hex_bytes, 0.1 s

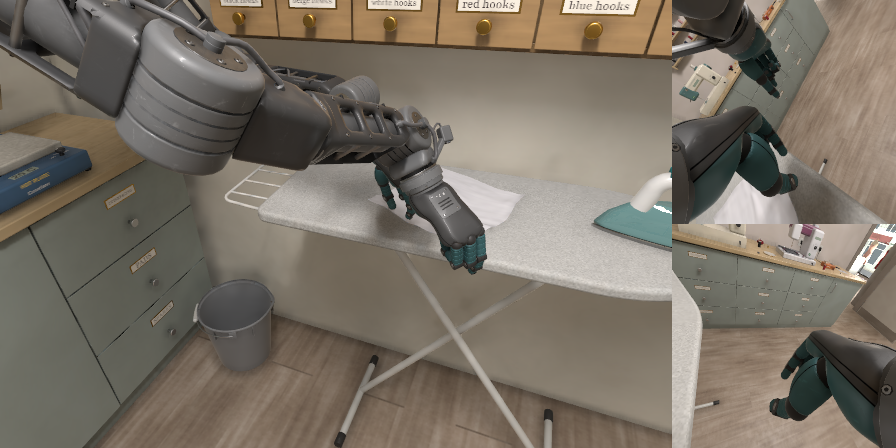R 186 444 552, 20 97 15, 48 4 -88, 19, tips 15 23 125, 15 71 126, 6 43 74, -10 41 66. L 108 447 715, 16 98 14, -62 -1 78, 17, tips 15 -24 124, 15 -69 125, 6 -43 75, -10 -41 66. Base. Camera 1407, -2 56 83, 100 4 0

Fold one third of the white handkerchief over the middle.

800800800800800800CCB800800800800800800800800800800800800800800800800800800D2B8008008008008008008008008008008008008298498A2
